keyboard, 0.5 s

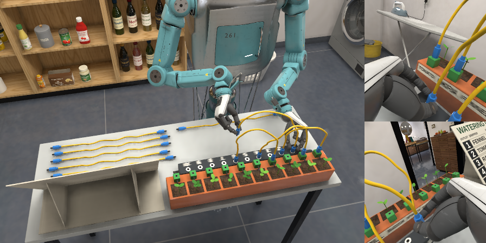R 190 853 767, 57 57 -59, -71 -2 -70, 2, tips 14 34 124, 16 58 125, 6 45 63. L 420 937 751, -23 57 -79, -96 3 29, 8, tips 14 -31 124, 16 -61 125, 7 -45 62. Base. Camera 987, -1 72 69, 100 1 0

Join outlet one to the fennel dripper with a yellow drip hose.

R> x2 L> z7 thumb 1 1 1 index 0 -3 1 middle 0 1 5
